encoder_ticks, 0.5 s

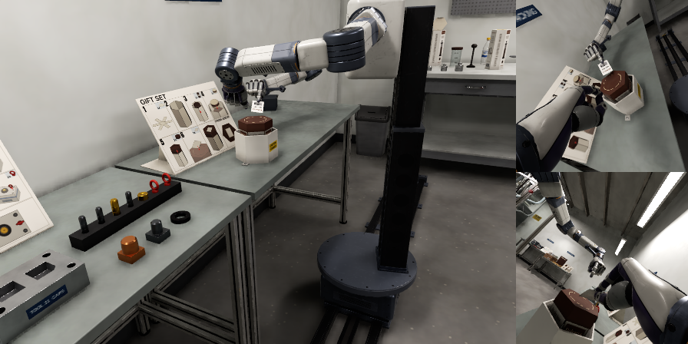R joints 49 28 -74 85 -16 45 71, 466 98 1028, -10 86 -50, -6 49 87, 0, tips 15 38 124, 17 49 125, 6 45 64, -10 42 58, -21 41 52. L joints 50 81 -57 96 -51 67 104, 460 366 1039, 4 -16 -99, -22 96 -17, 0, tips 33 -78 94, 29 -109 121, 5 -40 64, -10 -38 59, -22 -37 55. Torso joints 786. Base. Camera 114 1513 1327, 23 -89 -39, -97 -23 -5
2611,2363,1205,3012,1862,2557,2860,0,15,38,124,17,49,125,6,45,64,-10,42,58,-21,41,52,2614,2970,1401,3142,1463,2805,3234,0,33,-78,94,29,-109,121,5,-40,64,-10,-38,59,-22,-37,55,786,0,0,2048

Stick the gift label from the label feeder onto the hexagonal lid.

2662,2215,1168,2865,1849,2631,2880,0,18,47,121,18,44,124,6,45,64,-10,42,58,-21,41,52,2574,2993,1379,3260,1437,2685,3294,0,33,-78,94,29,-110,121,5,-40,64,-10,-38,59,-22,-37,54,786,0,0,2048
